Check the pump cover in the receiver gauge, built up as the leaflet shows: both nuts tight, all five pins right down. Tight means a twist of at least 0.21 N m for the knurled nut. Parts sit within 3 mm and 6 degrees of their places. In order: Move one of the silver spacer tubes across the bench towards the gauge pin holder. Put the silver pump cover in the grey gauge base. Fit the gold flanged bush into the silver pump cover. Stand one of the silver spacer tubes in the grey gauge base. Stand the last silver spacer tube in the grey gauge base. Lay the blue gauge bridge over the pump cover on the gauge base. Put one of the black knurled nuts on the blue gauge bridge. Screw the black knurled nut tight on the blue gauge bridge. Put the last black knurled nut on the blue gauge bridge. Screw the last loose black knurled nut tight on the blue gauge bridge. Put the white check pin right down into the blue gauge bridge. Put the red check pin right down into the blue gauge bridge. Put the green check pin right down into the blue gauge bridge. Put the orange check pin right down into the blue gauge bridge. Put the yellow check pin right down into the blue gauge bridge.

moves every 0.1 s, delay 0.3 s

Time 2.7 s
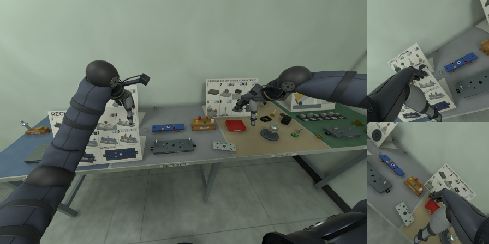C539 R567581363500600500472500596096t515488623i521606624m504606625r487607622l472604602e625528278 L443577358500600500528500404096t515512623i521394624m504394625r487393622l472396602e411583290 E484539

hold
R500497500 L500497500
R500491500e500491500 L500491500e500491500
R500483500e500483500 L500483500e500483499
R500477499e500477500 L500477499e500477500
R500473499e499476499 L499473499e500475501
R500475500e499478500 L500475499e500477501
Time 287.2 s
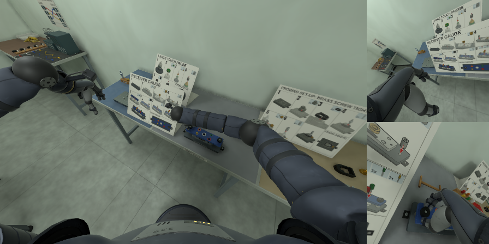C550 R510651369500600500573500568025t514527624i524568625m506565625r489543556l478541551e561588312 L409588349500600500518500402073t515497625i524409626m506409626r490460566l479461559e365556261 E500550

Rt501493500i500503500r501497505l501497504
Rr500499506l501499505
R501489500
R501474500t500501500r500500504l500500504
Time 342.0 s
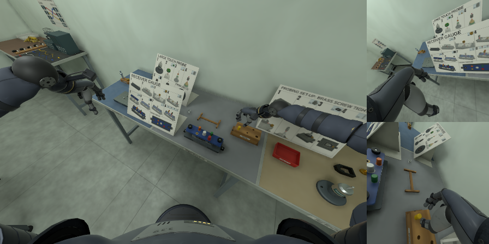C550 R586640368500600500461500592029t515525625i524569626m506569625r490540566l479539559e627564279 L409588349500600500518500402073t515497625i524409626m506409626r490460566l479461559e365556261 E500550

R500520497500499499500
R501517498
R501514498
R500512499
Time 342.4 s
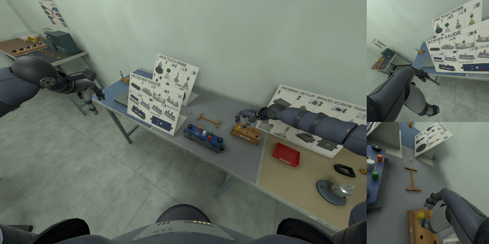C550 R586645368500600500460500592029t515525625i524569626m506569625r490540566l479539559e627565279 L409588349500600500518500402073t515497625i524409626m506409626r490460566l479461559e365556261 E500550

R500507500
R500502500
hold
Rt500505500i500495500m500496500
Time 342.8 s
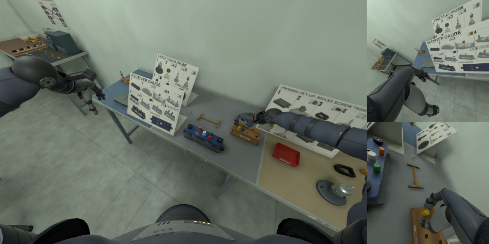C550 R586651367500600500460500592029t515525625i524569626m506569625r490540566l479539559e626568280 L409588349500600500518500402073t515497625i524409626m506409626r490460566l479461559e365556261 E500550

Rt500506500i500494500
Ri500494500m500495500
Rt500505500i500494500m500495500
Rt500504500i500494500m500495500
Rt500505500i500494500m500495500
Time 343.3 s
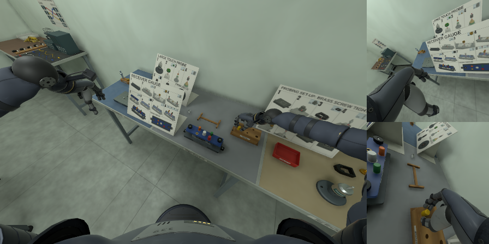C550 R586651367500600500460500592021t515529625i524564626m506566625r490540566l479539559e626568280 L409588349500600500518500402073t515497625i524409626m506409626r490460566l479461559e365556261 E500550

Rt500505500i500494500m500495500
Rt499500500i500493500m500498500
Rt500507497i499496498m500498498
Rt501514495i498494497m500495497r500500497l500500497
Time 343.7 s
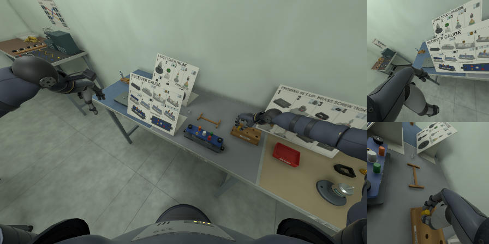C550 R586651367500600500460500592011t515534625i524558626m506561625r490540566l479539559e626568280 L409588349500600500518500402073t515497625i524409626m506409626r490460566l479461559e365556261 E500550

Rt503518494m500493497l501500497
Rt502513496m500494498r500500497
Rr500500497l501501498
Rt502511496l500500498
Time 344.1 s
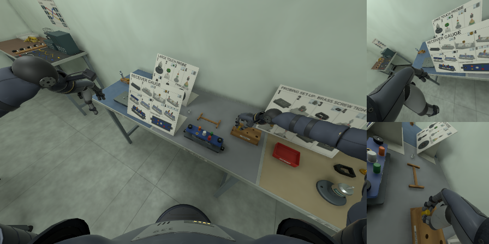C550 R586651367500600500460500592008t514535624i524555626m506560625r490540564l479539558e626568280 L409588348500600500518500402073t515497625i524409626m506409626r490460566l479461559e365556261 E500550

Rr500500497l500500498
R500497500m499493497r500500497l500500498
R501485500
R501470499r500501497l500501498
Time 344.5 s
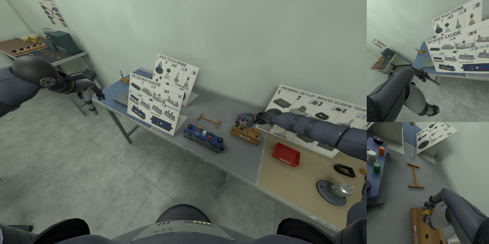C550 R586651367500600500460500592007t515536624i524556626m506560625r490540561l479540555e626568280 L409588349500600500518500402073t515497625i524409626m506409626r490460566l479461559e365556261 E500550

R498458499500498500500e507482493
R493454498500496500500
R477464497500493500500t502512496i498494497r500501499l500501499
R460479495500491500500
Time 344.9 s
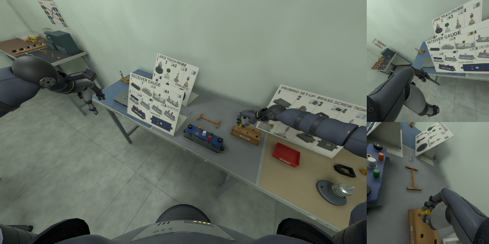C550 R586642367501600500460500591007t515536624i524556626m506560625r490541558l479540553e627566278 L409588348500600500518500402073t515497625i524409626m506409626r490460566l479461559e365556261 E500550

R450490495500491500500t502511497r499501499l500501499
R448496495499493500500i499494498r499501499e488499520
R448498495499495500500e486499522
R448497495500495501500r500501500e484500523
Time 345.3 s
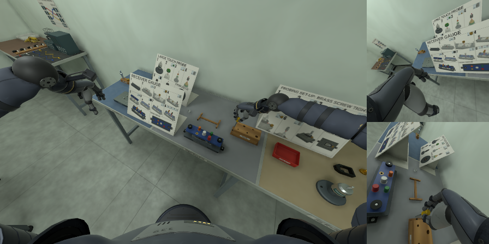C550 R574629366500600501450499587007t515536624i523556625m506560625r490542556l478541551e628561278 L409588349500600500518500402073t515497625i524409626m506409626r490460566l479461559e365556261 E500550

R448498494500494501500e482503523
R448499494500494500500
R448502494500494500500
R448505494500494500500
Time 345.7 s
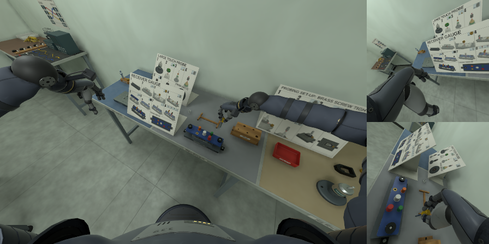C550 R552628363500600500443500582007t516536624i524556625m506560625r490543556l478542551e622561287 L409588348500600500518500402073t515497625i524409626m506409626r490460566l479461559e365556261 E500550

R453507495500494500500
R461510496501494501500e477505519
R474513496501494501500e484505512
R486512497500494500500e492507505
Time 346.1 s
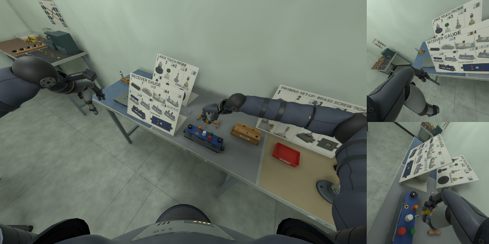C550 R530629360500600500436500577007t516536624i524556625m506560625r490543556l478542551e612564297 L409588348500600500518500402073t515497625i524409626m506409626r490460566l479461559e365556261 E500550

R495508498e496505502
R499503499
hold
hold
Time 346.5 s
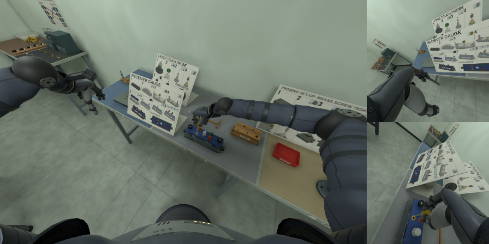C550 R520634359500600500429500571007t516536624i524556625m506560625r490543556l478542551e605566303 L409588348500600500518500402073t515497625i524409626m506409626r490460566l479461559e365556261 E500550

hold
R500501498501500499500t500511496
R500502497503500499500
R500502496503500499500
R500501497502500498500
hold
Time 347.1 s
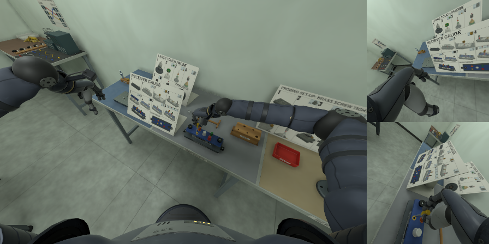C550 R520635359501600501429500571007t515536624i524556625m506560625r490543556l478542551e605567303 L409588349500600500518500402073t515497625i524409626m506409626r490460566l479461559e365556261 E500550

R500500499
hold
hold
hold
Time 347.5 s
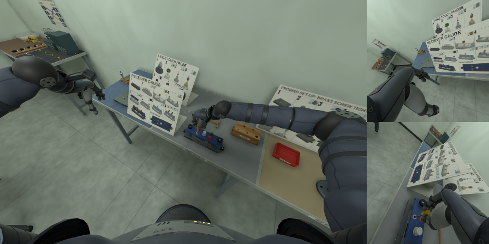C550 R520636358503600504429499571007t515536624i524555625m506560625r490543556l478542551e605568303 L409588349500600500518500402073t515497625i524409626m506409626r490460566l479461559e365556261 E500550

R500500499500500501500
hold
R500501499501500501500
R500502499
R501503499
R500502500
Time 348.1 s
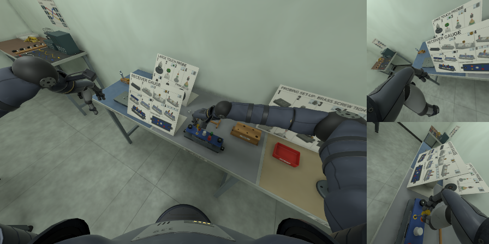C550 R520636358502600504429499571007t515536624i524555625m506560625r490543556l478542551e605568302 L409588349500600500518500402073t515497625i524409626m506409626r490460566l479461559e365556261 E500550

R500502500
R499503500
R500504500
R500505500
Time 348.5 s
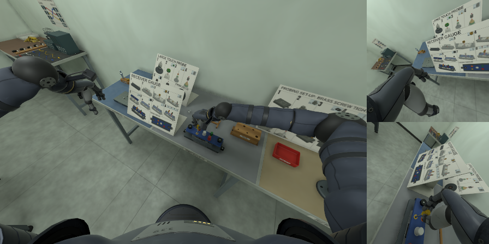C550 R520637357502600505429498571007t515536624i524555625m506560625r490543556l478542551e605569302 L409588349500600500518500402073t515497625i524409626m506409626r490460566l479461559e365556261 E500550

R501507499t501513496m500492497
R501499499t502514495i498494497m500491496
R501499500
Ri499494498
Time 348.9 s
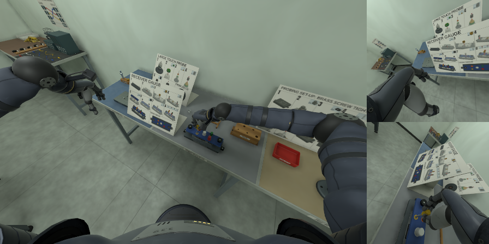C550 R520638358501600505429497571006t515536624i524555625m505560625r490543556l478542551e605569302 L409588349500600500518500402073t515497625i524409626m506409626r490460566l479461559e365556261 E500550

Rt501514495
hold
hold
R500499499
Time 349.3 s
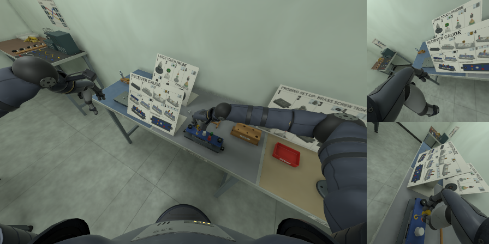C550 R520638357502600505429498571006t515536624i523555625m505560625r490543556l478542551e605569302 L409588348500600500518500402073t515497625i524409626m506409626r490460566l479461559e365556261 E500550

R500498499501500499500
R500497500502500499500
R501497501
hold
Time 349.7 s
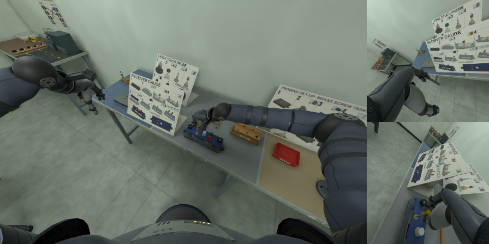C550 R520637357502600505429498571006t515536624i524554625m506560625r490543556l478542551e605569302 L409588349500600500518500402073t515497625i524409626m506409626r490460566l479461559e365556261 E500550

R501501500
R500502500
R500503501
hold
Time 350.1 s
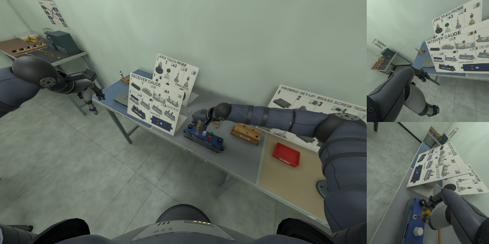C550 R520636358502600507429497570006t515536624i524554625m506560625r490543556l478542551e606569302 L409588349500600500518500402073t515497625i524409626m506409626r490460566l479461559e365556261 E500550

R500503500
R500504499
R500505499
R500505500
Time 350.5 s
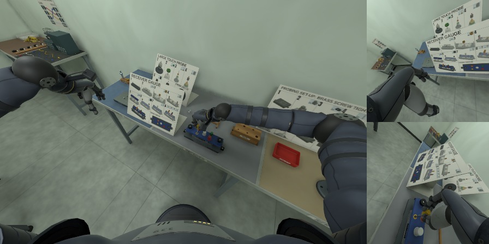C550 R520637358503600506429497571006t515536624i524554625m506560625r490543556l478542551e605570302 L409588348500600500518500402073t515497625i524409626m506409626r490460566l479461559e365556261 E500550

R500505500
R500505500
R500505500
R500506500
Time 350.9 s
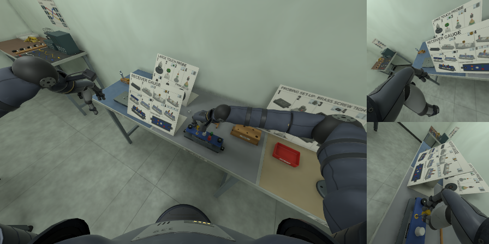C550 R520639358502600506429497571006t515536624i524554625m506560625r490543556l478542551e605571302 L409588349500600500518500402073t515497625i524409626m506409626r490460566l479461559e365556261 E500550

R500506500
R500506500
R500506500
R500506499
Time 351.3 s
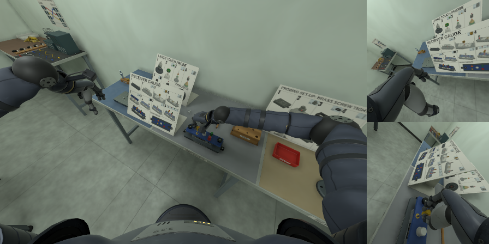C550 R520642358502600506429497570006t515536624i524554625m506560625r490543556l478542551e605572302 L409588349500600500518500402073t515497625i524409626m506409626r490460566l479461559e365556261 E500550

R499505499
R499505499
R500506500
R501506500
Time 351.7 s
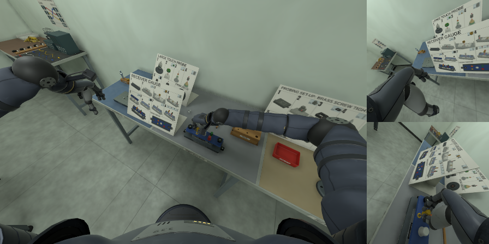C550 R520644358503600506429497571006t515536624i524554625m506560625r490543556l478542551e604574302 L409588348500600500518500402073t515497625i524409626m506409626r490460566l479461559e365556261 E500550

R501506500
R500505500
R500505500
R500505500
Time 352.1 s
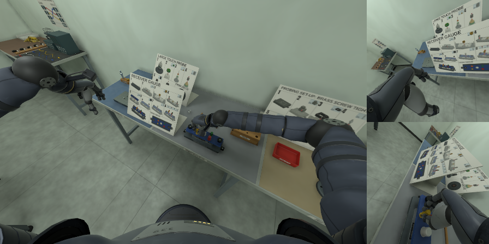C550 R520647358502600506429497570006t515536624i524554625m506560625r490543556l478542551e604575302 L409588348500600500518500402073t515497625i524409626m506409626r490460566l479461559e365556261 E500550

R501505500
R501504500
hold
hold
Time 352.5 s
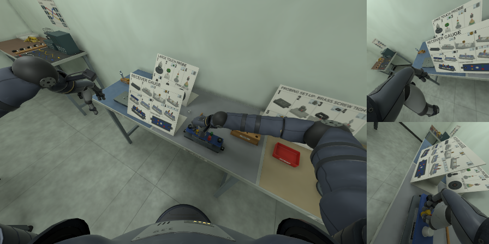C550 R520649358503600506429497571006t515536624i524554625m506560625r490543556l478542551e603576301 L409588349500600500518500402073t515497625i524409626m506409626r490460566l479461559e365556261 E500550

R500500500
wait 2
Rt500510497i499496499m500493497
Rt500503499i499499500m500497499
Rt500499500i500501500m500501500
Rt500498500i500502500m500502500
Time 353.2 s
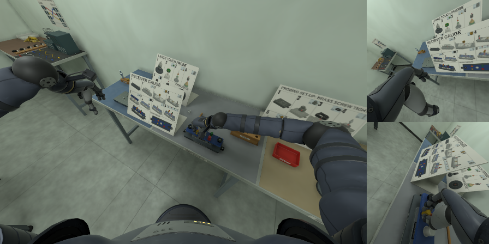C550 R520650358502600506429497571006t515536624i524554625m506560625r490543556l478542551e603577301 L409588349500600500518500402073t515497625i524409626m506409626r490460566l479461559e365556261 E500550

R500500500t500497500i500503500m500503500
Rt500496500i500504500m500504500
Rt500495500i500509500m500505500r500499502l501498502
Rm501502500r500498506l501497503
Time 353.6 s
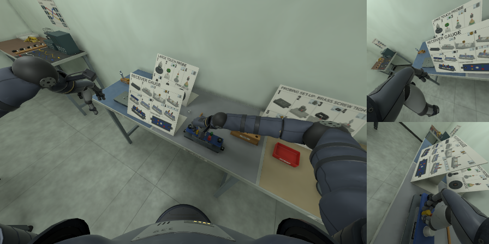C550 R520650358502600506429497571011t515533624i524557625m506562625r490543556l478542551e603577301 L409588349500600500518500402073t515497625i524409626m506409626r490460566l479461559e365556261 E500550

Rr500499504l500499504
Rr500499503l500499503
R500497500r500500502
R500483500l500500502
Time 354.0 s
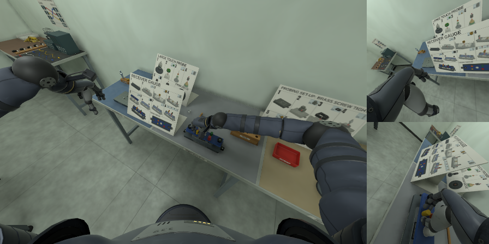C550 R520650358502600506429497571021t515529624i524565625m506566625r490541560l479539553e603577301 L409588349500600500518500402073t515497625i524409626m506409626r490460566l479461559e365556261 E500550

R501466499t500495500i500504500m500505500r500500502l500500502e507478502
R501454498t500493500i500506500m500507500r500500502
R500450496t500495500i500504500m500504500r500500502l500500502
R499449491t500490500i500510500m500510500r500500502
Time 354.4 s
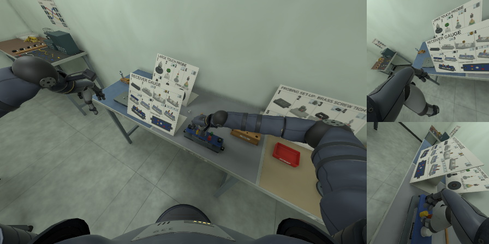C550 R520646358502600507429497570022t515528624i524566625m506565625r490541562l478539556e603576301 L409588348500600500518500402073t515497625i524409626m506409626r490460566l479461559e365556261 E500550

R498452484t500496500i500504500m500504500l501500502
R497458478t500489500i500511500m500511500r500499501
R495465474t500497500i500503500m500503500e508481496
R495476475t500490500i500510500m500510500
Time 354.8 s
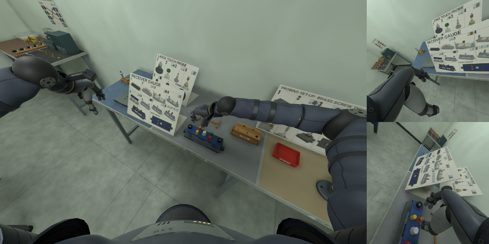C550 R520624355502600507429497571041t515519624i524575625m507575625r490541565l478539559e608565301 L409588349500600500518500402073t515497625i524409626m506409626r490460566l479461559e365556261 E500550

R496486480t500486500i500514500m500514500
R498493489
hold
hold
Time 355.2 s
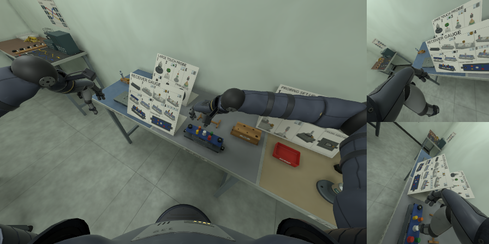C550 R518611345502600507429497571058t515511624i524583626m507584625r490540566l479539560e611557300 L409587349500600500518500402073t515497625i524409626m506409626r490460566l479461559e365556261 E500550

hold
hold
hold
hold
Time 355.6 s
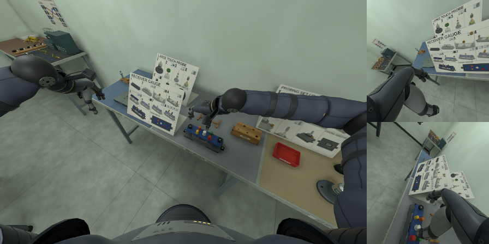C550 R518610343502600506429497571079t515500624i524594625m507594625r490540566l479539560e611556299 L409587348500600500518500402073t515497625i524409626m506409626r490460566l479461559e365556261 E500550

hold
hold
hold
hold
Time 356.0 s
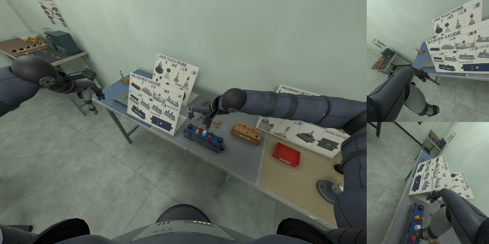C550 R518610343502600506429497571079t515500624i524594625m507594625r490540566l479539560e611556299 L409588349500600500518500402073t515497625i524409626m506409626r490460566l479461559e365556261 E500550

hold
hold
hold
hold
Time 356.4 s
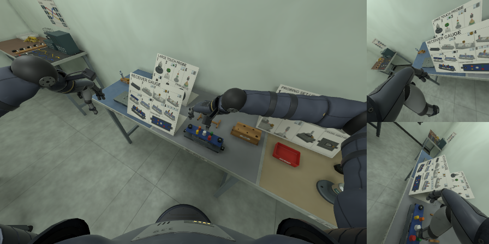C550 R518610343502600506429497571079t515500624i524594625m507594625r490540566l479539560e611556299 L409588348500600500518500402073t515497625i524409626m506409626r490460566l479461559e365556261 E500550

done
